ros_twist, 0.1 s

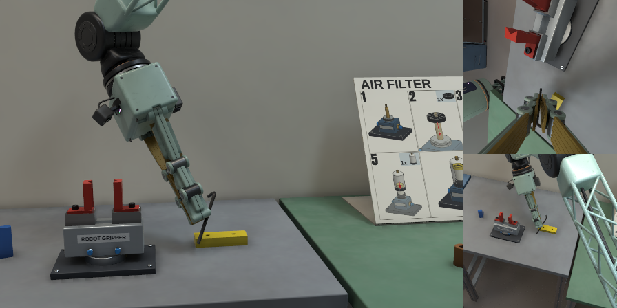R 522 -618 70, -40 41 -82, 15 -85 -51, 4. Camera 597 257 336, -15 -97 -20, -99 15 0

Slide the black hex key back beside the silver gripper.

twist: {linear: {x: 0.001, y: 0.078, z: -0.023}, angular: {x: 0.47, y: -1.45, z: -0.11}}
gripper: {position: 0.000}
